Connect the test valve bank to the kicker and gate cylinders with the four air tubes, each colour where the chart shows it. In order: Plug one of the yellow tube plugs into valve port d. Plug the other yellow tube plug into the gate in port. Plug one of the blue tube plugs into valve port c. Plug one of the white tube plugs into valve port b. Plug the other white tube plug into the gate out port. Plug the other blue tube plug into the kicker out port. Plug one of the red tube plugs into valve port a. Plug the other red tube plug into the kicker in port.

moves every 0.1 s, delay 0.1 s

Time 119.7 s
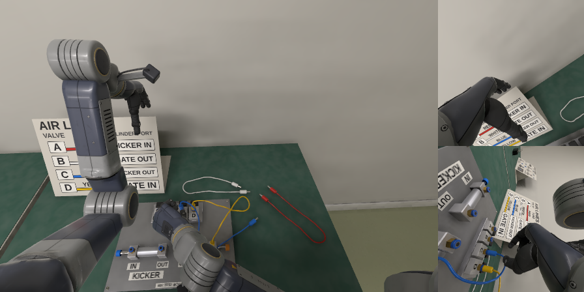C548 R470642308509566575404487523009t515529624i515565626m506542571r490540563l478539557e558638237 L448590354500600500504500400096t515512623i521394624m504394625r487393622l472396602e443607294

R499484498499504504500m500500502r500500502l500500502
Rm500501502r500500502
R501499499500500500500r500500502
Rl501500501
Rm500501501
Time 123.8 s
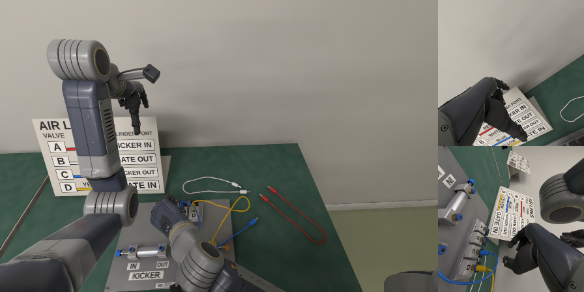C548 R472637308509569572406481530013t515527624i515566625m506544574r490540566l479539559e557638238 L448590354500600500504500400063t515508624i515403626m506457574r490460566l479461559e443607294

R517491502497510510500 Lt500488500i500511500
R519490503496511511500 Lt500490500i500510500
R519490503496512511500 Lt500489500i500512500
R519491503496512511500 Lt500488500i500511500
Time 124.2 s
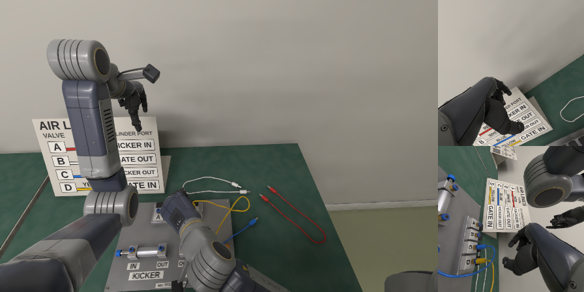C548 R479633309509574567417469546014t515526624i515567626m506544574r490540566l479539559e560638236 L448590354500600500504500400040t515494625i515420626m506457574r490460566l479461559e443607294

R519491504497511511500 Lt500490500i500512500
R520492505497511511500 Lt500490500i500511500
R520493505496512511500 Lt500491500i500506500
R521494504496512511500 Lt500490500i500504500
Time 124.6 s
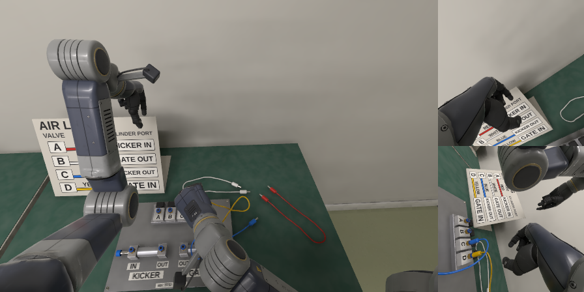C548 R488630311507579561432459561014t515526624i515567626m506544574r490540566l479539559e563637233 L448590354500600500504500400021t515481625i515432626m506457574r490460566l479461559e443607294

R521495504497511511500 L502500499t500498499i500505499
R521496505497511510500 L508502499500501499500t501489497i502515496m500500498r500499498l500500498
R522497506496511510500 L515505499500502498500t500498500i500501500m500499500r500499500l500501500
R523498506496511511500 L524508499499503496500t500491499i500506499m500500499r500500499l500500499
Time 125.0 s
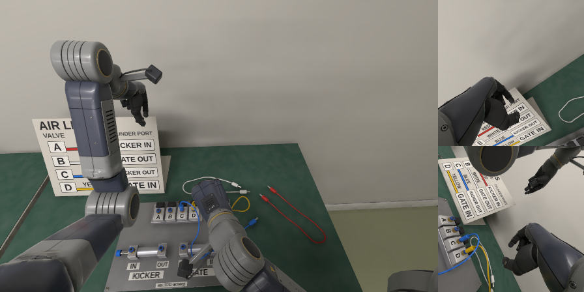C548 R497628314504583556451453573014t515526624i515567626m506544574r490540566l479539559e567636230 L452592354502600500503500400007t516472623i516442624m506457573r490459565l479461558e445608294

R523499506496512511500 L531511500499504495500t499502501i498492501m500500501r500500501l500500501
R523499507496512511500 L533514500499504495500t499501501i499495501
R523499508497511511500 L532516500499504495500
R523499509497511511500 L531517500499505495500
